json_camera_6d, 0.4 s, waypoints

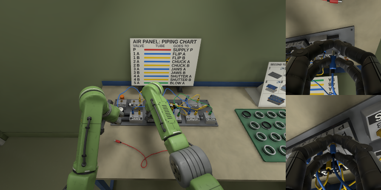R 69 118 818, 11 52 85, -89 -33 31, 0, tips 18 -6 147, 18 5 148, -18 9 146, -18 -10 146. L -132 113 670, 10 37 92, -97 -18 18, 0, tips 18 7 146, 18 -6 146, -18 -11 147, -18 11 146. Base. Head 0 46. Camera 747, 0 -70 -72
{"right": {"position": [0.069, 0.118, 0.818], "rotation": [-0.440, 0.789, -0.428, -0.892, -0.327, 0.313], "gripper": 0.000, "thumb": [0.018, -0.006, 0.147], "index": [0.018, 0.005, 0.148], "middle": [-0.018, 0.009, 0.146], "ring": [-0.018, -0.010, 0.146]}, "left": {"position": [-0.132, 0.113, 0.670], "rotation": [-0.235, 0.909, -0.343, -0.967, -0.183, 0.177], "gripper": 0.000, "thumb": [0.018, 0.007, 0.146], "index": [0.018, -0.006, 0.146], "middle": [-0.018, -0.011, 0.147], "ring": [-0.018, 0.011, 0.146]}, "base": [0.000, 0.000, 0.000], "head": [0.000, 0.798]}

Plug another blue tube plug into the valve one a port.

{"right": {"position": [0.069, 0.120, 0.817], "rotation": [-0.440, 0.779, -0.447, -0.892, -0.322, 0.316], "gripper": 0.000, "thumb": [0.018, 0.001, 0.144], "index": [0.018, -0.007, 0.142], "middle": [-0.018, -0.001, 0.143], "ring": [-0.018, 0.001, 0.143]}, "left": {"position": [-0.132, 0.113, 0.671], "rotation": [-0.235, 0.909, -0.344, -0.967, -0.183, 0.177], "gripper": 0.000, "thumb": [0.018, 0.004, 0.145], "index": [0.018, -0.002, 0.144], "middle": [-0.018, -0.005, 0.144], "ring": [-0.018, 0.006, 0.144]}, "base": [0.000, 0.000, 0.000], "head": [0.000, 0.799]}
